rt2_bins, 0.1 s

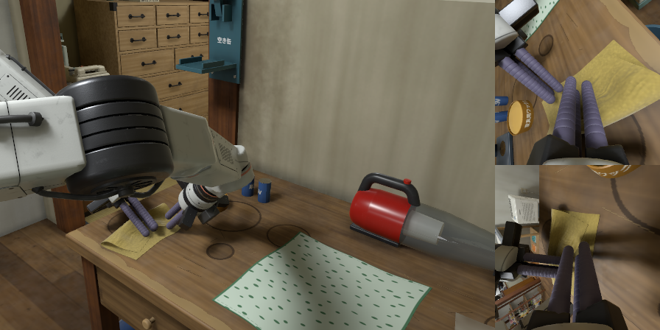R 726 -147 22, 0 67 -75, 88 -36 -32, 12. L 674 -130 20, 11 -76 -65, -90 20 -38, 13. Camera 163 -762 529, 74 54 -40, 60 -80 4

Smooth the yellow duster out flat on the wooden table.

0 128 128 128 128 128 128 226 127 134 128 128 128 128 227
